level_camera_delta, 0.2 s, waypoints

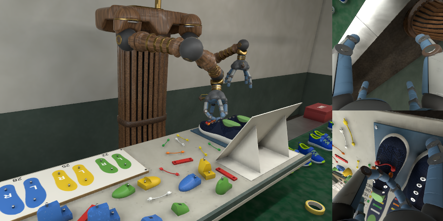R 308 470 1315, -4 87 -48, 100 7 4, 0, tips 0 -8 162, 131 0 169, -1 8 164, -131 0 169. L 559 337 1800, 0 100 0, -79 0 -62, 195, tips 0 110 179, 110 0 179, 0 -110 179, -110 0 179. Base. Camera 557, 1 31 95, 100 -4 0

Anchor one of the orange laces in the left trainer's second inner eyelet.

R501501500500500500500t500504498i500500500m500494497r501500500 L501500500500500500500 B500500500
